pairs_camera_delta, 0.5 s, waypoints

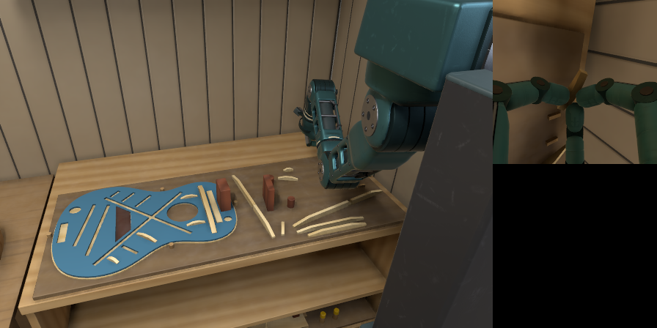R 279 -73 1208, 55 44 71, 83 -39 -41, 8, tips 0 -15 137, 9 5 136, -10 6 136. Base. Camera 665, 0 -85 -52

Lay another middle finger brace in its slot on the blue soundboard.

position x=-28 y=-13 z=-2 rotation rx=+1.5 ry=+22.7 rz=+47.0 grip=-8 thumb thumb_x=+0 thumb_y=+7 thumb_z=-5 index index_x=-3 index_y=-5 index_z=-4 middle middle_x=+0 middle_y=-4 middle_z=-1 | base forward=+0 left=+0 turn_left=+0.0
